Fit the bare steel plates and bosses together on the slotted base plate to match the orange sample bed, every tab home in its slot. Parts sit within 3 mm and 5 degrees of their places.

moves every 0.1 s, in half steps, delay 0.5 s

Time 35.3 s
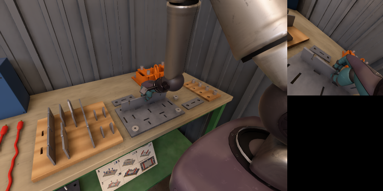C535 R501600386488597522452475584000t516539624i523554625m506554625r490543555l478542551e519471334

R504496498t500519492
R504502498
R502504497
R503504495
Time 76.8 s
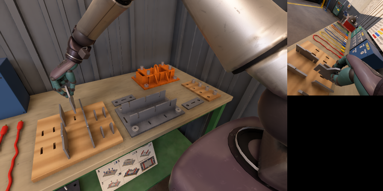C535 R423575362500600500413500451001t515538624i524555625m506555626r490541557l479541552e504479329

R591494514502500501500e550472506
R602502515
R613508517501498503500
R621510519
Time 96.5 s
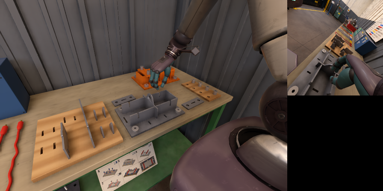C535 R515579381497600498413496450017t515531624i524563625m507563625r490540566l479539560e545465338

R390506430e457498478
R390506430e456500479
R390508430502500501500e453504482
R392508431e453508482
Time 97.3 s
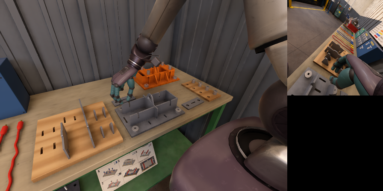C535 R476581357499600498413498450017t515531624i524563625m507563625r490540566l479539560e530462329

R394506432
R401506436502502501500
R411506442
R432504454
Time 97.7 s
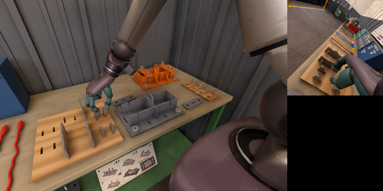C535 R456583345500600499413499450017t515531624i524563625m507563625r490540566l479539560e521464325

R454502469
R477500484
R492498493
hold
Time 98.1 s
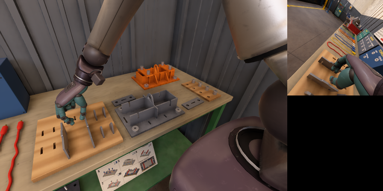C535 R437584332501600499413500450017t515531624i524563625m507563625r490540566l479539560e510467321

hold
hold
hold
hold
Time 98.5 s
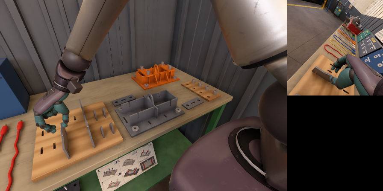C535 R427585326500600500413500451017t515531624i524563625m507563625r490540566l479539560e504470317

R504498500e503502506
hold
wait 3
R503516499
R504534500t500503500i500497500m500497500
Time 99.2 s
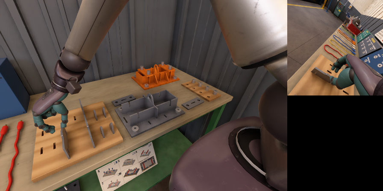C535 R426585326500600500413500451017t515531624i524563625m507563625r490540566l479539560e504470317

R504552500t500504499i499498499m500498499
R503556499500498500500t500503500i500497500m500497500
R504550498t500504499i500498499m500498499l500500499
R503538499t499502501i500497501m500497501l501500500
R503522499t499502501i500496501m500496501
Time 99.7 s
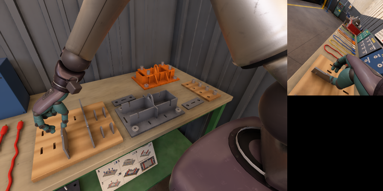C535 R426586326500600500413500451017t515531624i524563625m507563625r490540566l479539560e505470318

R503510499500502500500t500502501m500496501
Rt500505500i500493500m500494500
Rt500506499i500493499m500494499
Rt500504498i499497498m500498498
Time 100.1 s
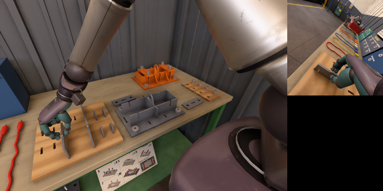C535 R427595326500600500413500450010t516535624i524560625m507560625r490540566l478539560e501476322

Rt501511496i499496497m499497497r500500498l500500498
R503498499t502516494i498494497m499495497r500500497
R503494499m499494497l500500497
R503482499i498492497m499493497r500500497
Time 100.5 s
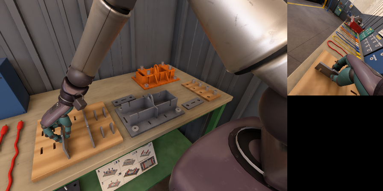C535 R426598326501600499413500451004t515537625i524556626m507556626r490540566l479539560e500478323

R503466499r500500497l501500498e512482491
R506446501m500493497r500500497l501501498
R510430503r500500497l500501498
R518424508
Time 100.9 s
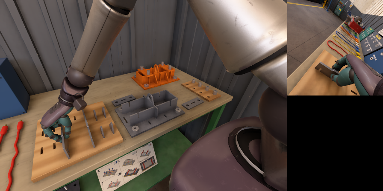C535 R427599326501600500413500451001t515538624i524555625m506555625r490540564l479539558e500478323

R524428514r500501497l500500498
R535436520
R545442526l500501498
R557450533
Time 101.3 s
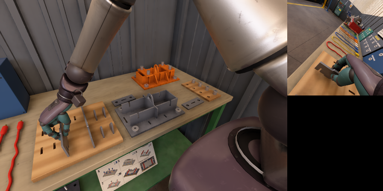C535 R427594326501600500413500451001t515538624i524555626m506555625r491540561l479540555e502475322

R568456539r499501499l500501499e550470506
R575464546499500502500e552474509
R582470550e550478510
R591478555r500502499e548480509
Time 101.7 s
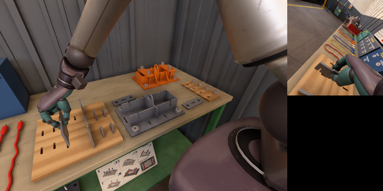C535 R430582328500600500413500451001t515538624i524554625m507555625r491541557l479540553e508467317

R599482560
R606486564
R610486566
R610488566499498502500
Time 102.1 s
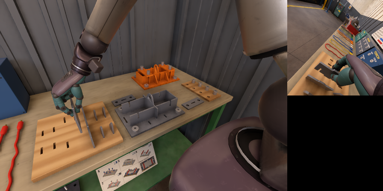C535 R441574335500600500413500451001t515538624i524554625m507555625r490542556l478541552e517462317

R612488567
R610488566
R612486567e541500521
R610486566
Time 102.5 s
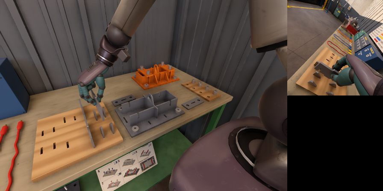C535 R458571346499600499413499451001t515538624i524554625m507555625r490543556l478542551e525458319

R612488567
R610490566500500500500
R608490565499500502500
R603494562
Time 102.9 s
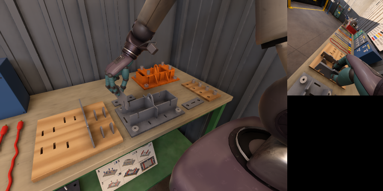C535 R477570358498600499413498450001t515538624i524554625m507555625r490543556l478542551e532457322

R596500558
R586510552
R577516547
R564526537e523528541
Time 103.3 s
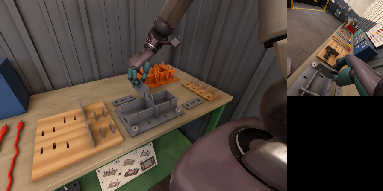C535 R496568370498600499413498450001t515538624i524554625m507555625r490543556l478542551e539457326

R552532530
R541542521
R530548515500500500500
R520548509
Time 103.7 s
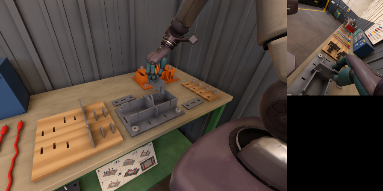C535 R513568381497600498413497450001t515538624i524554625m507555625r490543556l478542551e544461332

R511538504
R504522500
hold
R501500498
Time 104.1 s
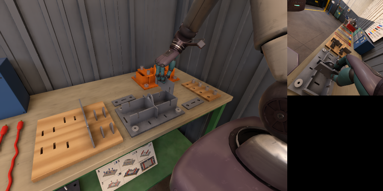C535 R523574387497600498413497450001t515538624i524554625m507555625r490543556l478542551e547465339

hold
hold
hold
hold
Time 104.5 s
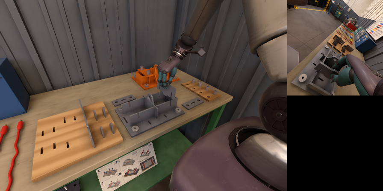C535 R526582388497600498413497450001t515538624i524554625m507555625r490543556l478542551e547470344

R499496497
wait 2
R499498497
R501504498499502502500
R501508498499504502500
R503510499i498493498m499492496
R501510498
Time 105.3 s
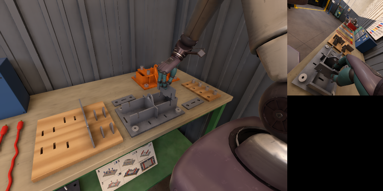C535 R526582388497600498413497450001t515538624i524554625m507555625r490543556l478542551e547470344

R502510497
R501510498
R501510498
R501510498
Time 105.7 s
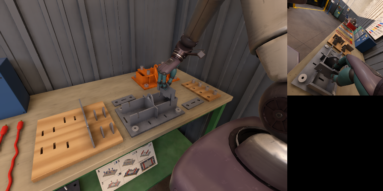C535 R526584388497600498413496452001t515538624i524554625m507555625r490543556l478542551e548471344

R501510498
R501512498
R501510498
R501510498
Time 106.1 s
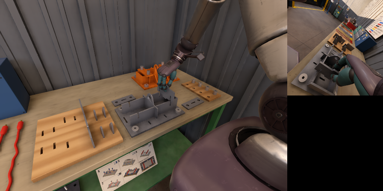C535 R526586388497600498412496452001t515538624i523555626m506555625r490543556l478542551e548472345

R501510498
R501510498
R501510498
R501510498
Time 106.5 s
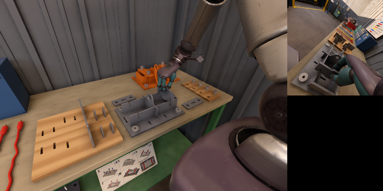C535 R526589388497600498412496452001t515538624i523554626m506555625r490543556l478542551e547473347

R501510498
R501510498
R501510498
R501510498
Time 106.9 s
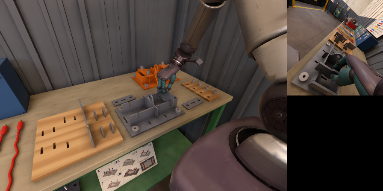C535 R526591388497600498412496452001t515538624i523554626m506555625r490543556l478542551e547475348

R501510498
R501512498
R501512498
R501510498e508508507
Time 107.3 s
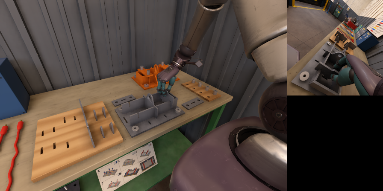C535 R526593388497600498412496452001t515538624i523554626m506555625r490543556l478542551e547476349

R501510498
R501510498
R501510498
R501510498
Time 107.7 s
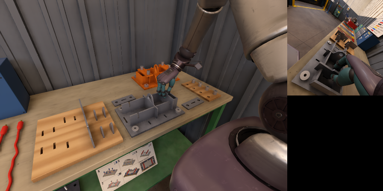C535 R526596388497600498412496452001t515538624i523554626m506555625r490543556l478542551e547477350

R501512498
R501498498
R501496498
hold
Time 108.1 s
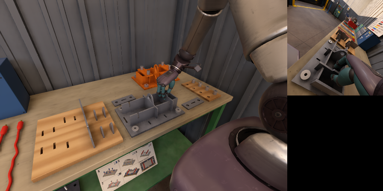C535 R526598388497600498412496452001t515538624i523554626m506555625r490543556l478542551e548479351

hold
hold
hold
R501496498
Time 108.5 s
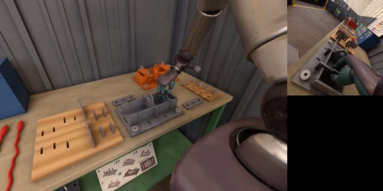C535 R526598388497600498412496452001t515538624i523554626m506555625r490543556l478542551e548479352

R501488498
R501476498
R501464498502500501500
R501460498
R501458498
R501460498
R499460497
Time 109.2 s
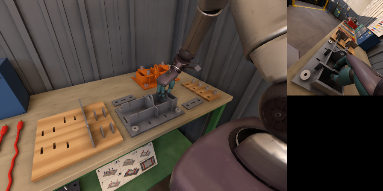C535 R526598388497600498412496452001t515538624i523555626m506555625r490543556l478542551e548479351

R499460497
R500460496
R500466496
R502476497t501513495i499493497m499493496
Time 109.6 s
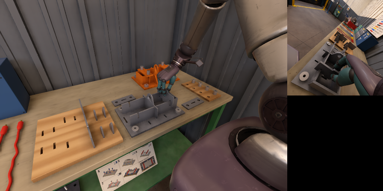C535 R526591388496600498412496452001t515538624i523555626m506555625r490543556l478542551e548475348

hold
hold
hold
hold
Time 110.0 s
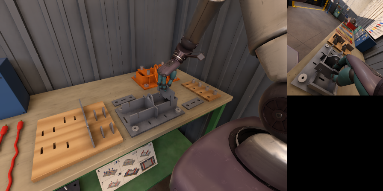C535 R526585388496600498412496452001t515538624i523555626m506555625r490543556l478542551e548471345

hold
hold
R501500498500498500500
R501504498499496502500
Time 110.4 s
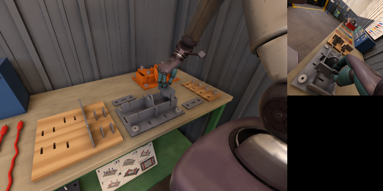C535 R526583388496600498412496452001t515538624i524554626m506554625r490543556l478542551e548470344

R501508498
R501510498
R501510498500498500500
R501510498
R499510497
R499510497
R499510497
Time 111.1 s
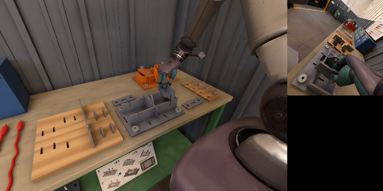C535 R526584388496600498413495450001t515538624i524554626m506554625r490543556l478542551e548471345

R501510498
R501510498
R501510498
R501510498
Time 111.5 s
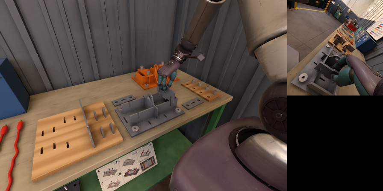C535 R526587388496600498414495450001t515538624i524554626m506554625r490543556l478542551e547472346

R501510498e507508508
R501510498
R501510498
R501510498
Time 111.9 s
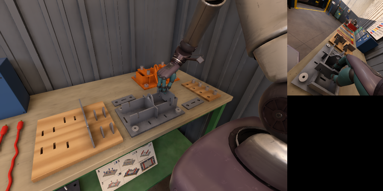C535 R526589388496600497414495450001t515538624i524554626m506554625r490543556l478542551e547474347

R501510498
R501510498
R501510498t500513496m500494497
R501510498
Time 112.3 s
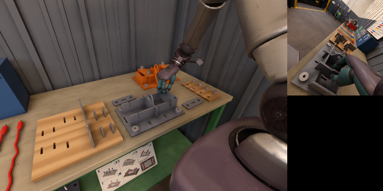C535 R526591388496600498414495450001t515538624i524554626m506554625r490543556l478542551e548475348

R501512498
R501510498
R501510498
R499510497
